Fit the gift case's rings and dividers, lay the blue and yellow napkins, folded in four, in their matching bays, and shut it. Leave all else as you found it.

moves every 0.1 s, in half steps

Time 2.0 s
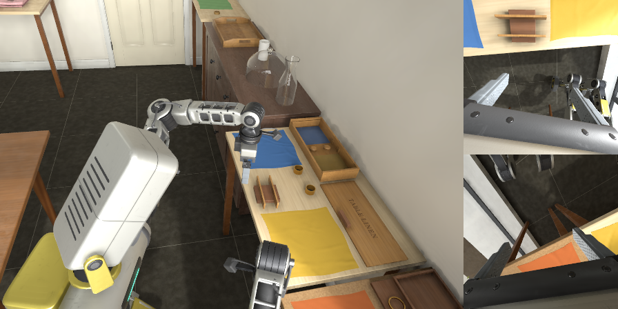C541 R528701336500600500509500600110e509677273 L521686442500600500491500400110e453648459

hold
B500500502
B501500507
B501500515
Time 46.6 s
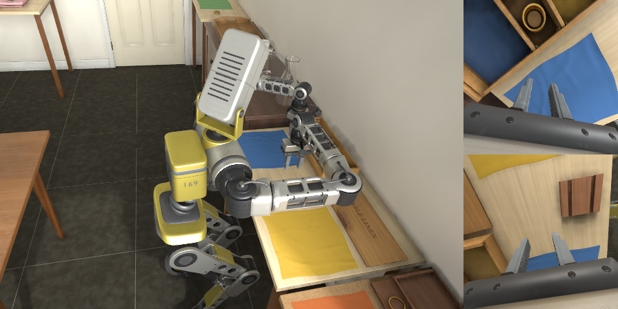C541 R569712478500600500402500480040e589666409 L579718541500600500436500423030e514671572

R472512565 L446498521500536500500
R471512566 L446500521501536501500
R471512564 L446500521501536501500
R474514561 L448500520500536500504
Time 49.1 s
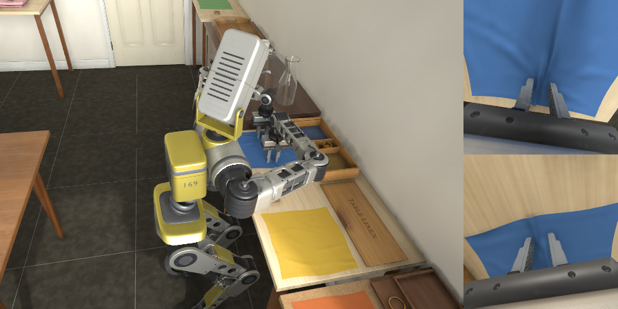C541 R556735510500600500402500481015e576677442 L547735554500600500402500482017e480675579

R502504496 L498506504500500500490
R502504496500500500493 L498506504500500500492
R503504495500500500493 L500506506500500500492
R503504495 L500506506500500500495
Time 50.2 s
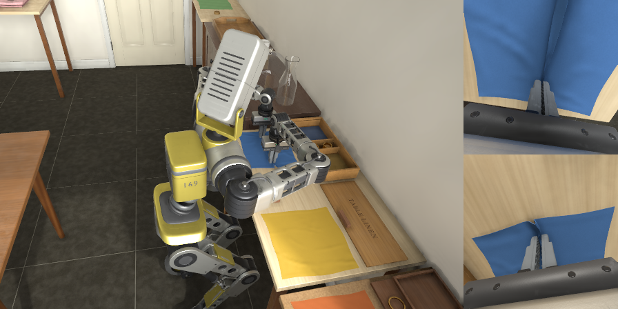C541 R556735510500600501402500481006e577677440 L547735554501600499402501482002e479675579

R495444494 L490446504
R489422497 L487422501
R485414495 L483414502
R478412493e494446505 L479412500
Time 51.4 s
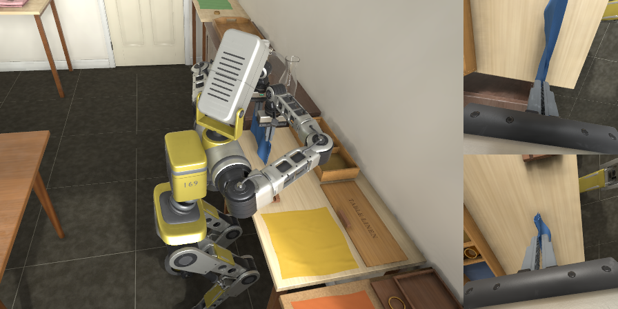C541 R547704508500600501402500481006e575659442 L539704553501600499402501482002e474670579

R500500497
R507504499 L504504504
R531518505 L531518510
R558534510 L557532516e545500502
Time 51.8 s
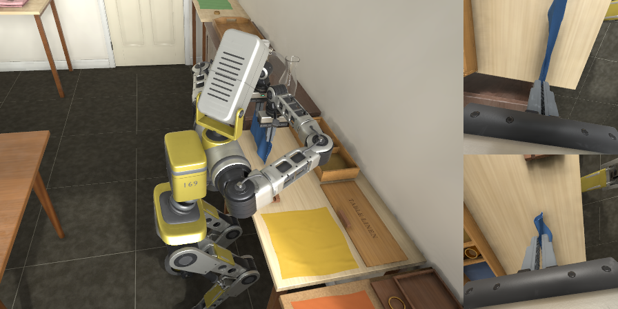C541 R550705508500600501402500481006e575660441 L541706553501600499402501482002e476670579

R576548513 L573544518e557500500
R581554513 L577552517
R579558513 L576556516
R573558510 L569558514
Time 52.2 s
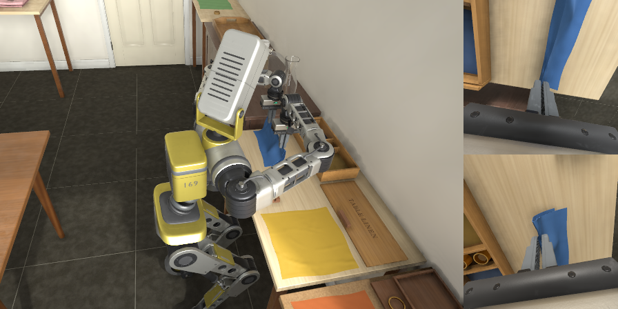C541 R566716511500600500402500481006e577666440 L557716556500600499402500482002e489672579

R563558508 L560558513
R556558506 L553560514
R546556507 L545556514
R537548505499500499526 L535546512503500500530
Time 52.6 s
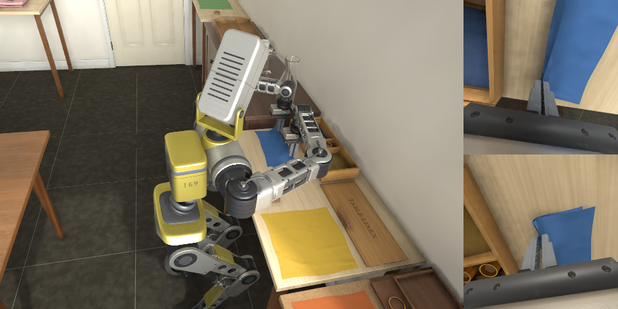C541 R578728513500600500402500481006e577673441 L569729558500600499402500482002e499676577

R523528501 L521526508
R510510502 L508508503
L503500500
hold
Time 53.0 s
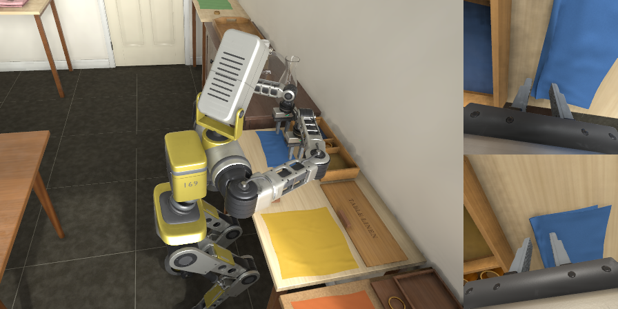C541 R580731514500600500402500481032e576675442 L571732560500600500402500482032e501677577

hold
L500500500
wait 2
R501462499e503474497 L497466497500494500500
R505426490e506454489 L495434491500488500500
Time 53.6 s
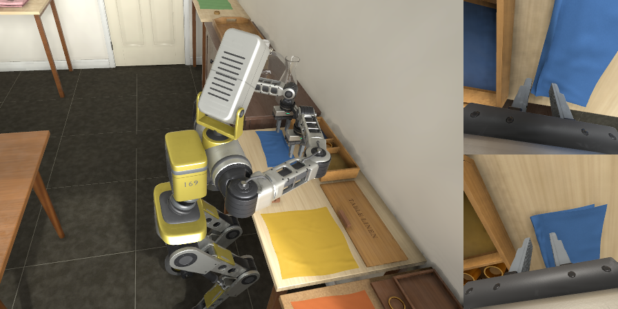C541 R581726513500600500402500481032e576673442 L571727559500600500402500479032e501676577

R508428458 L491442484500478500500
R511452423 L488474478500468500504
R514466402 L489490475500462500500
R512476393 L486498472500462500500e494492503
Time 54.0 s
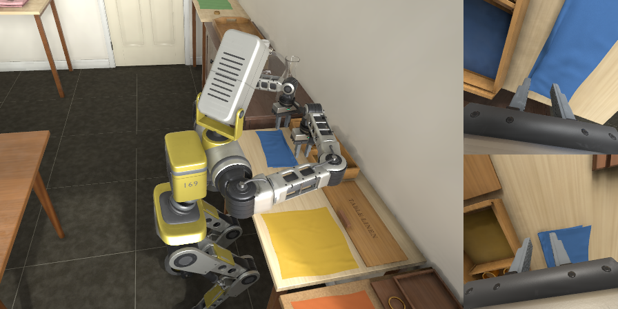C541 R583716496501600500402501481032e584667427 L569721554500600500410500456036e501674577

R509484393499498501500 L486502472500462500500
R507486391499498501504 L487502474500462500504
R510484389e516492392 L487504474499462501500
R515482390e507492391 L487504474499462501500
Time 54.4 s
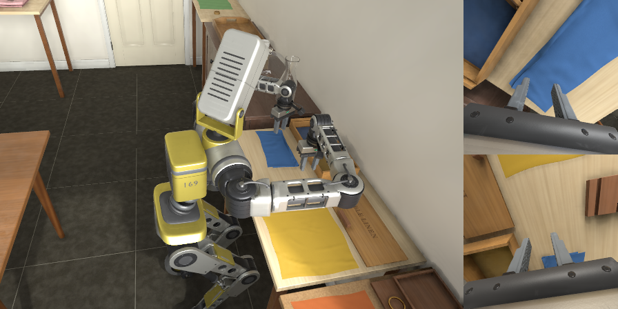C541 R585712473501600500402501480036e589665404 L566722549500600500426500433040e500673577

R516482392499498501500e499494394 L487502474500464500500
R516484392e490496393 L489502475500464500500
R513482389 L491504478500462500500
R510480389 L494506478500462500500
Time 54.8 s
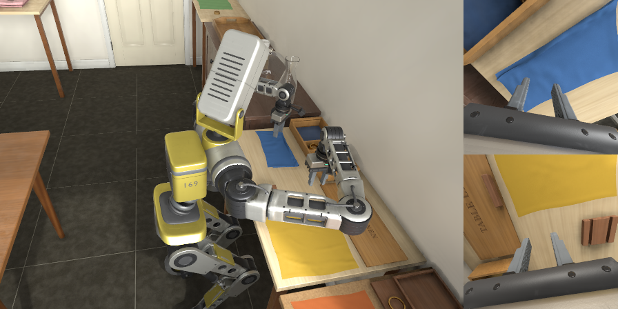C541 R588709453500600500402500480036e587664381 L564722544500600500445500417040e500674577

R510480392500498500500 L495508480500462500500
R511482396500498500504 L497508481500462500503
R509484406 L498508483500462500500
R509486423 L499508484499462501500
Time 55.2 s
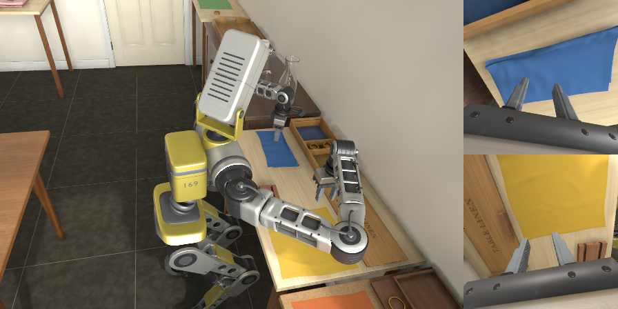C541 R590704428500600501402501479040e579666360 L563724539500600501474501403043e501674577

R505492455 L499508484499462501500
L501510486500462500500
L502512487500464500500
L502512487500464500500e509498498
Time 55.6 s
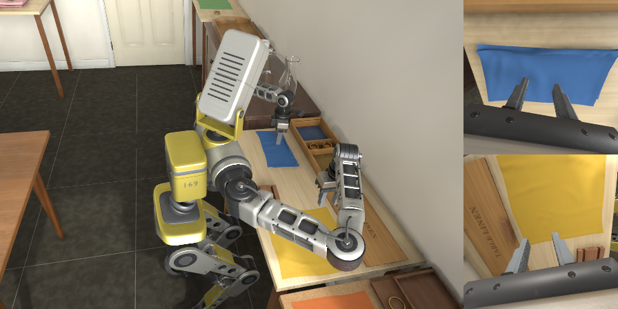C541 R590703425500600500402500479040e576666356 L563727536499600500502500400043e503676576

R500500500 L501510489500466500500
L500506492499472499500
L500504494
L500502497500496500500
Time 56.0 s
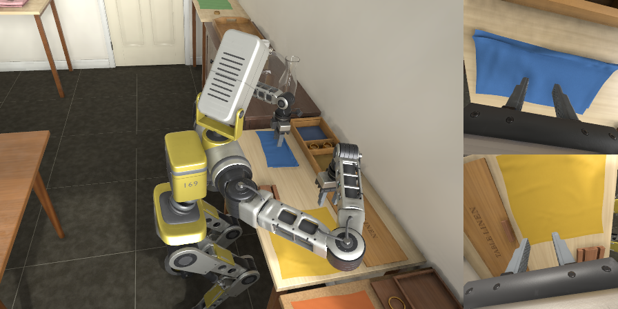C541 R590703425500600500402500479040e576666356 L563728535500600500518500402043e504675576

hold
L500500500
L500502500
L497512500
L496524498500502500500
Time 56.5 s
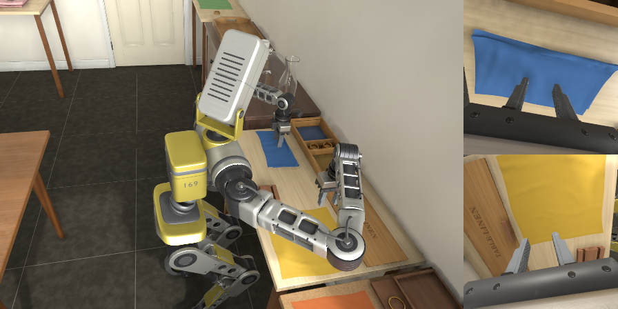C541 R590703425500600500402500479040e576666356 L563729535500600500518500402043e504676576

L496528498
L497528500
L497524500
L499520499500502500487
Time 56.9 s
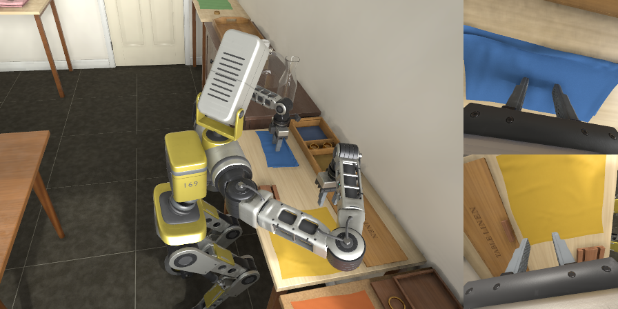C541 R590703425500600500402500479040e576666356 L562735534500600500518500402043e504678576

L501510499
L503506500500500500490
L504506502500500500490
L504506502500500500490
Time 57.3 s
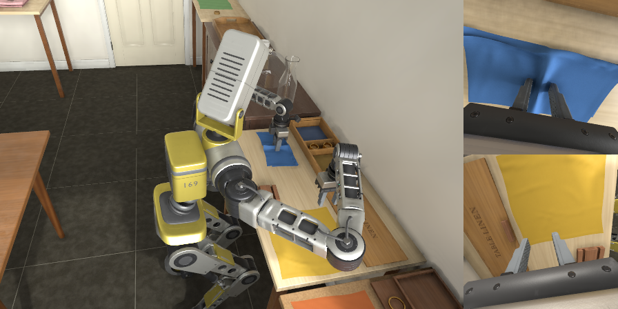C541 R590703425500600500402500479040e576666356 L563735534500600500517500401020e504678576

L503506503500500500490
L503506503500500500490
L504506502500500500490
L504506502500498500495
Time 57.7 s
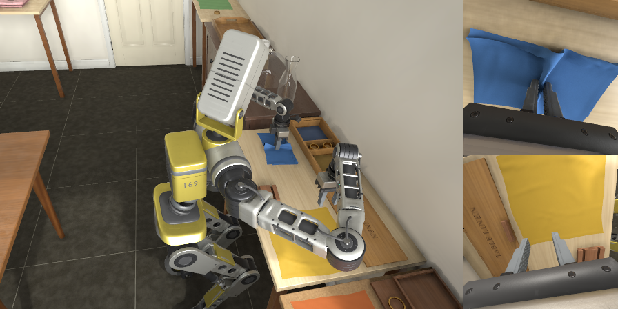C541 R590703425500600500402500479040e576666356 L563735535500600500517500401011e504678576

L503506500500498500494
hold
L499498501
L499486501
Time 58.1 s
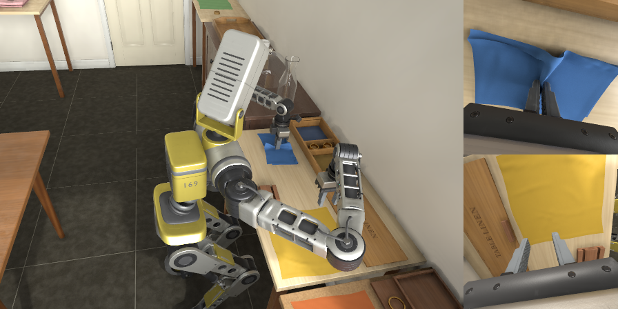C541 R590703425500600500402500479040e576666356 L564735535500600500517500401005e504678576

L501466501
L503450500
L501454499
L499468499
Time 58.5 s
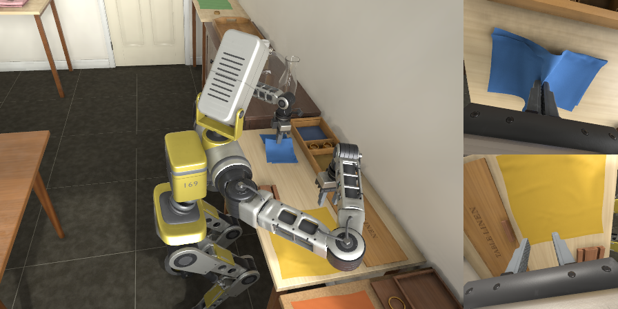C541 R590703425500600500402500479040e576666356 L564726535501600500517500402003e505676576

L499484499
hold
hold
hold
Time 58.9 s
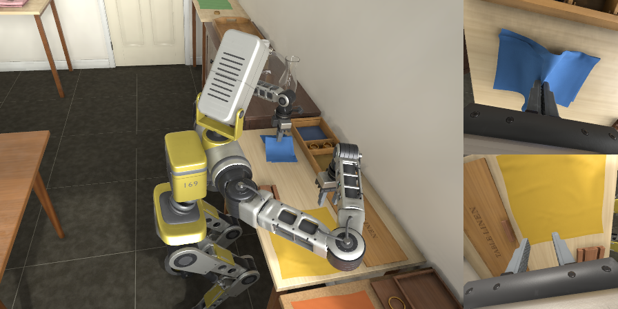C541 R590703425500600500402500479040e576666356 L564724534500600500517500402003e505675576

L500464503e503480500
L500426503
L504404502
L513400502
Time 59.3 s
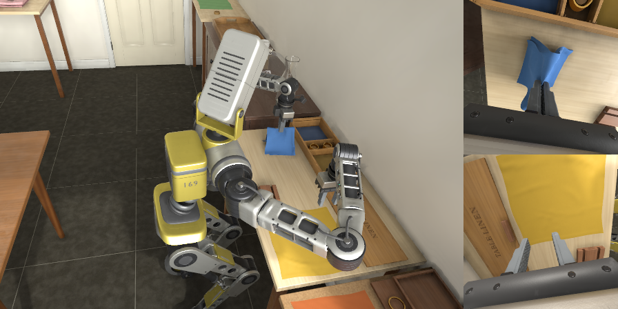C541 R590703425500600500402500479040e576666356 L564708535501600500517500402003e506670575

L533404500e542460481
L555416496e551446473
L580446493e566452463
L597476494501498501500e572462454
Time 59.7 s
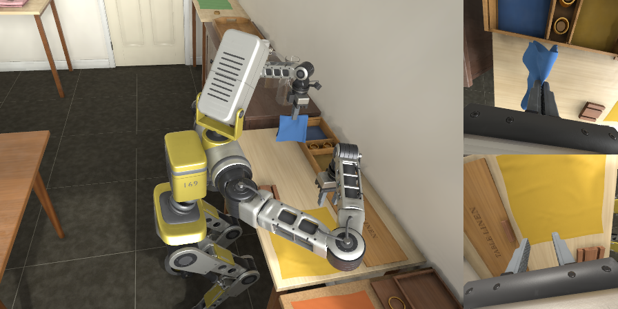C541 R590703425500600500402500479040e576666356 L578693534500600500517500402003e516660570

L605496494500496500500e572470449
L608500492e576480440
L610502490501498499500e577490431
L607504490501496499500e579494421
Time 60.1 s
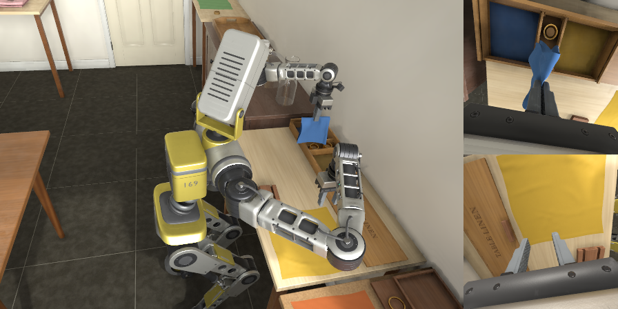C541 R590703425500600500402500479040e576666356 L601693532499600500520500402003e533655556

R500500500 L597506494
L580506496
L547504498
hold
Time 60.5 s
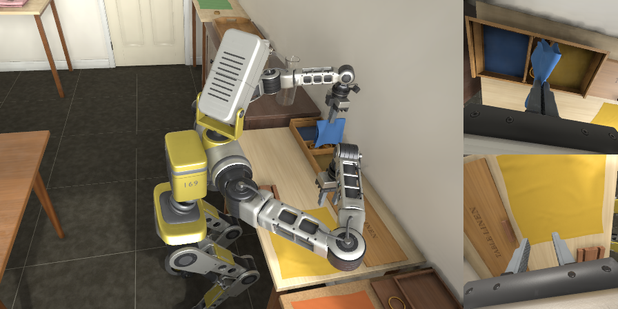C541 R590703425500600500402500479040e576666356 L615693531499600500521500402003e545655540

L503504503
hold
hold
hold
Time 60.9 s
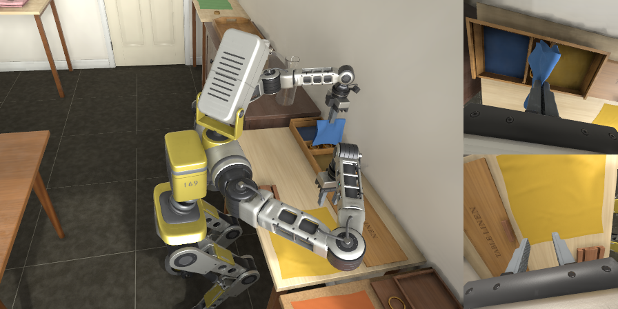C541 R590703425500600500402500479040e576666356 L615693531500600500521500402003e545655540

L500500500
hold
hold
hold
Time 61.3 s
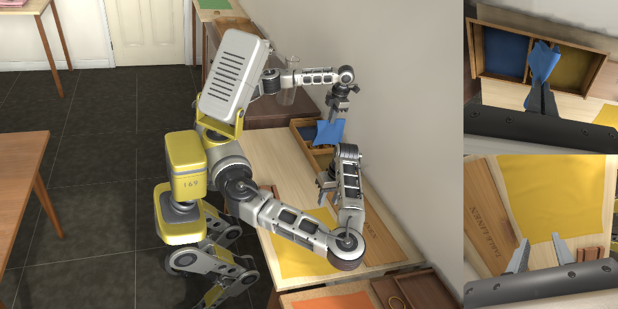C541 R590703425500600500402500479040e576666356 L615693531500600500521500402003e545655540

hold
L496532517500498500500
L491564538
L484574563
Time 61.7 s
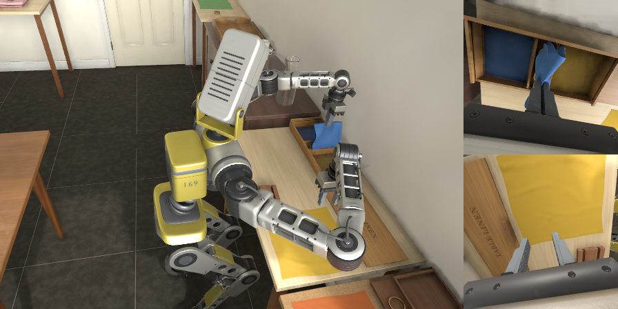C541 R590703425500600500402500479040e576666356 L614702537500600500522500402003e544658544

L480564580
L478558584e471524542
L478556584
L480552580
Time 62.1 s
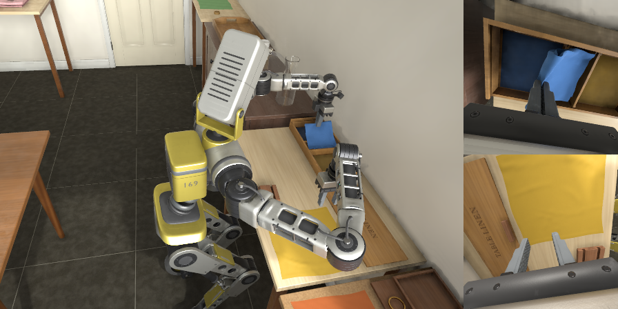C541 R590703425500600500402500479040e576666356 L609715555500600500522500402003e538665554

L482550575
L483550568
L487548560
L491546543
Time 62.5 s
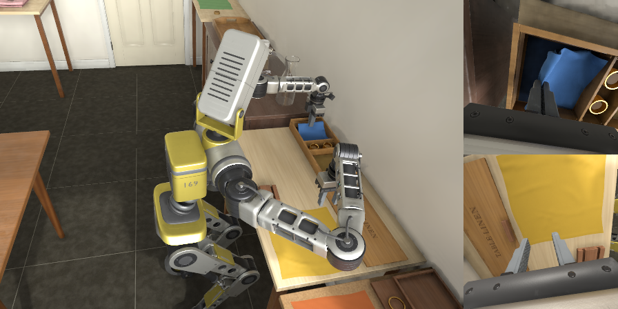C541 R590703425500600500402500479040e576666356 L606725569500600500522500402003e535670557

L493540528
L496526514
L500510506500500500525
hold
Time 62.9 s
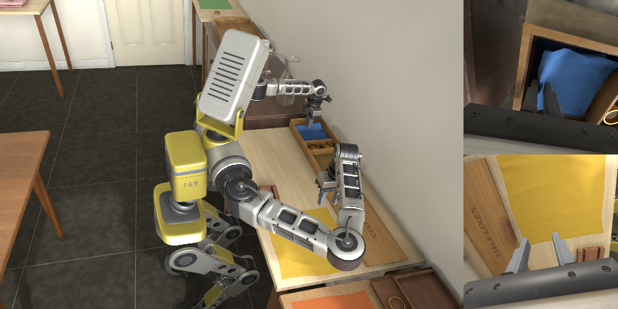C541 R590703425500600500402500479040e576666356 L605730571500600500522500402026e534673558

L502492496
L503464497
L500432497500500500506
L485420484e476456516
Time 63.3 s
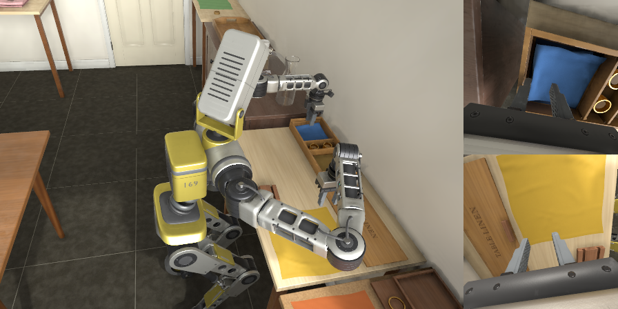C541 R590703425500600500402500479040e576666356 L605720570500600500522500402034e535670558

L468424467500500500506
L456444459
L456466459
L472484474
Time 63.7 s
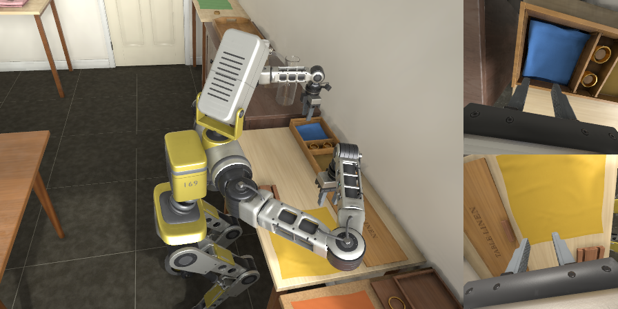C541 R590703425500600500402500479040e576666356 L597710563501600500522500402040e526664565

L491496490
hold
hold
B500500499
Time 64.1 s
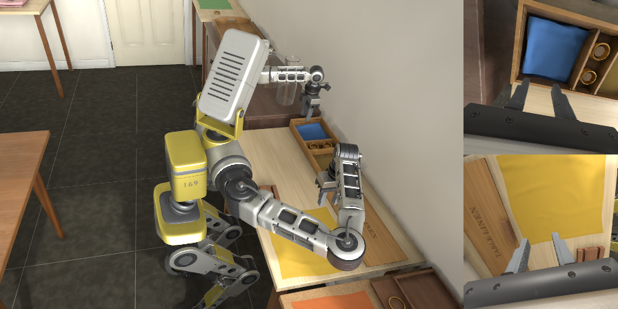C541 R590703425500600500402500479040e576666356 L596710562500600500522500402040e525664565

B499500491
B496500475
B494500458
R499500496 L502498496 B492500444
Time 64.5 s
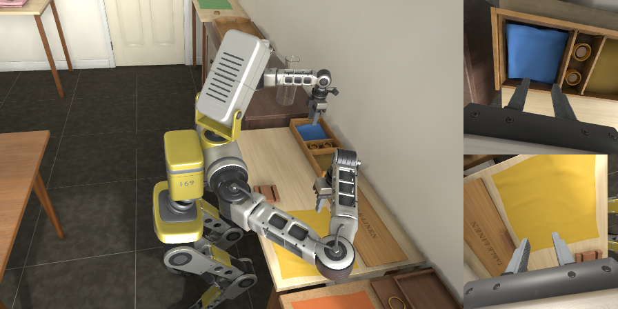C541 R586703415500600500401500488040e568666350 L604710551500600500513500401040e531664562

B491501436
B490501434
B491501438
B492500447
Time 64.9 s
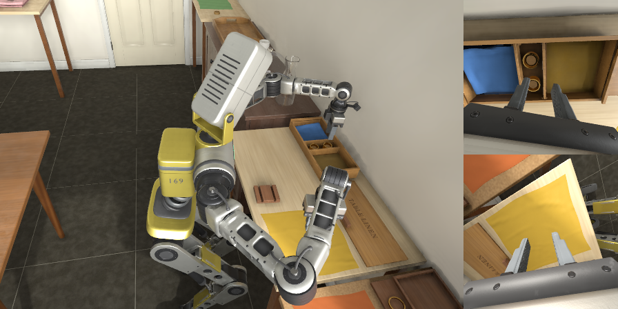C541 R574703396500600500400500507040e544666335 L618710526500600500494500400040e549664550

B495500461
B497500478
R501500501 L500502503
R501500504 L498500504
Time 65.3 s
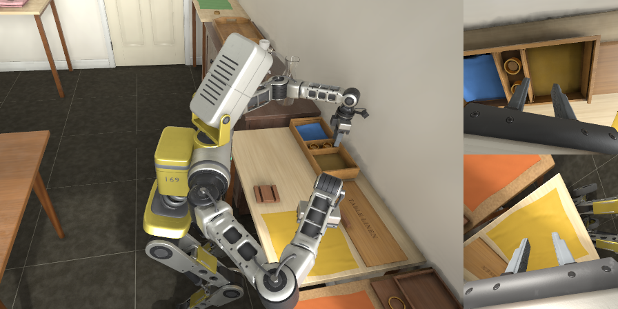C541 R569703390500600500401500512040e533666330 L621710518500600500488500401040e555664545

hold
L500500500
hold
hold
R504504499500496500500 L485502471500512500500
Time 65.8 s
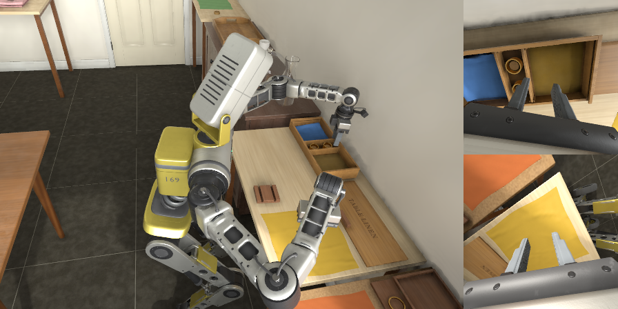C541 R570703391500600500401500512040e534666331 L621710518500600500488500401040e555664545

R507510499500494500500 L468506440500526500500
R510516496500492500500 L459506421500534500500
R513516496500490500500 L458508417500536500500
R513518496500488500500 L454508415500538500500
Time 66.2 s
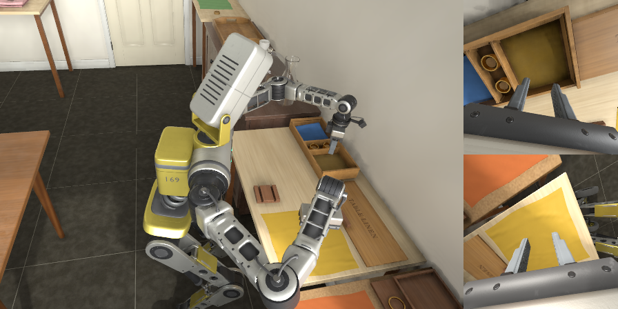C541 R572706390500600500400500506040e534667331 L613711503500600500466500406040e555665545

R513522496500488500500 L452508417500538500500e509496486
R513522496500488500500 L454508415499536501500
R513522496500488500500 L455510414499536501500
R514522495500488500500 L455512414499538501500
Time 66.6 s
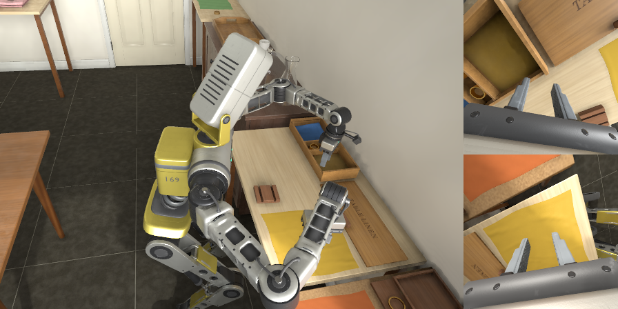C541 R575711390500600500400500497040e534669331 L603713485500600500441500419040e558665541

R516522494500488500500 L455510414500538500500
R519526494500488500500 L454508412500538500500
R517530495500488500500 L451508412500536500500e524498449
R517530495499488499500 L451510412500536500500e523494445
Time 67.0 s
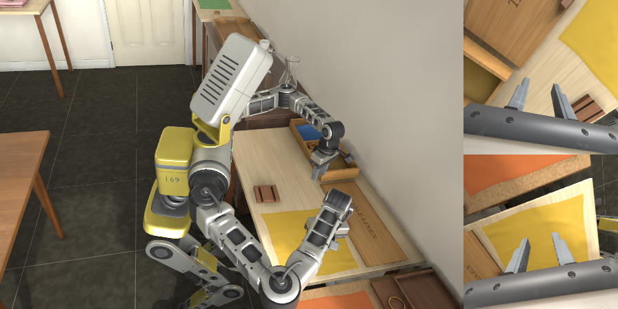C541 R578717388500600500401500488040e535671331 L592715466500600500421500439040e563665531

R516530497499490499500 L452508414500538500500
R516530497500492500500 L455508414499538501500
R513532496 L455510414499536501500
R511530498500496500500 L455520417500534500500
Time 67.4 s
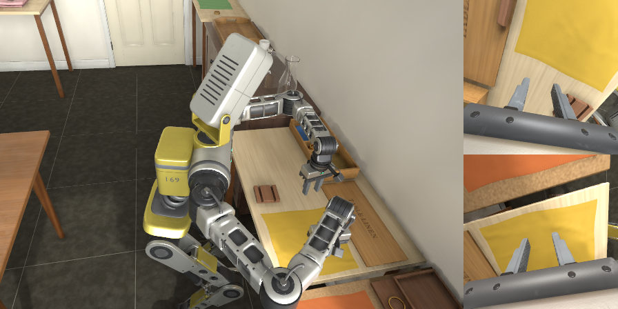C541 R582723388500600500402500482040e536674332 L582717447500600500407500463040e567666518

R509526498 L456534421500532500500
R507522499 L465550437500522500500
R507516499 L477558456499512501500e505526461
R503508500 L490538480e501514483
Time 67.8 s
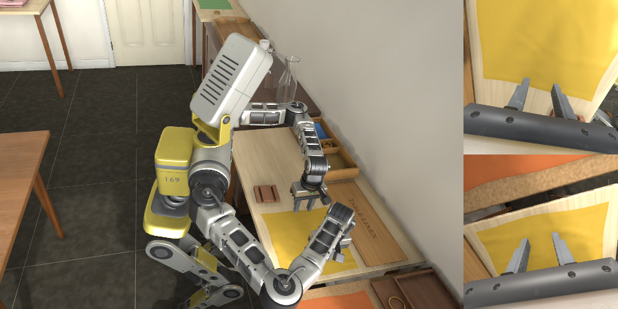C541 R583728387500600500402499481040e537676333 L575727433500600500402500480040e569671505

R500504500
R500502500 L500502500
hold
hold
hold
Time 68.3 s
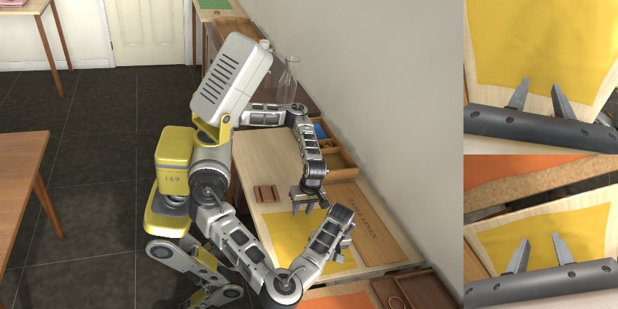C541 R583729387500600500402500481040e537676333 L574728433500600500402500480040e569671505

R497510503 L499512499
R497522505 L499524496
R497528505 L500528494501502499500
R498526504 L502524496
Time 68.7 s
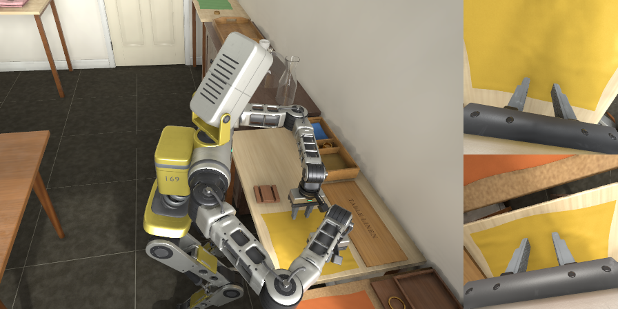C541 R583732388500600500402500481040e537677333 L574732432500600500402500480040e569673504

R499520501 L501522499
R500516500500500500487 L501518501499500501487
R501510499 L500510503
R501506499500500500490 L500506503500500500490
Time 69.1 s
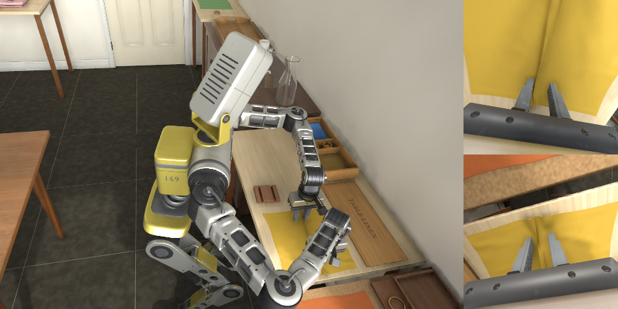C541 R583735388500600500402500481027e537678333 L574735432500600499402500481027e569675504

R500506497500500500490 L498506504500500500490
R500506494500500500490 L498508504501500501490
R500506494500500500491 L500508506501500501492
R500506494499502501491 L500508506503500500492
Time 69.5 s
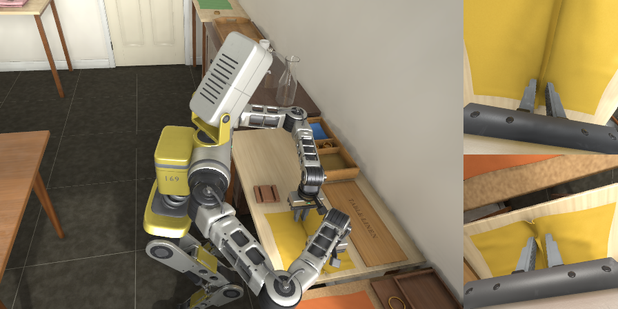C541 R583735388500600500402500481010e536679333 L574735432500600499402500481016e569675504

R502506493499502501495 L501508507503498500492
R500506492
L501508507501500501500
hold
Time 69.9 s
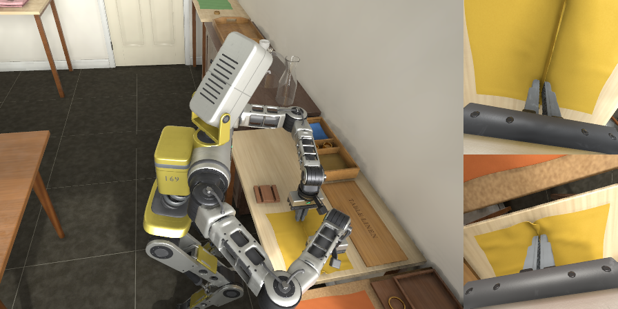C541 R583735388500600500402500481002e536679333 L574735432500600499402500481007e569675504

hold
L500508506503500500495
hold
hold
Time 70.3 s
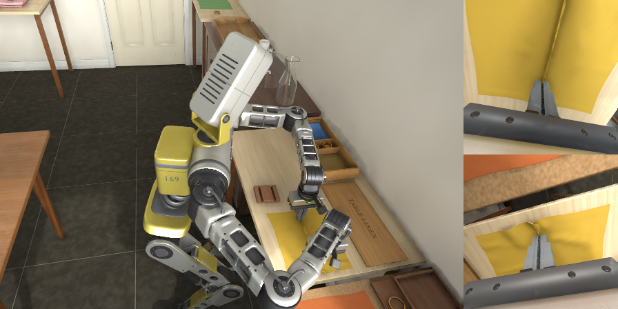C541 R583735388500600500402500481002e536679333 L574735432500600499402500481002e569675505

R497476494 L496478504
R495444494 L493446504
R492418494 L489420499
R486410494 L485412498e499452499
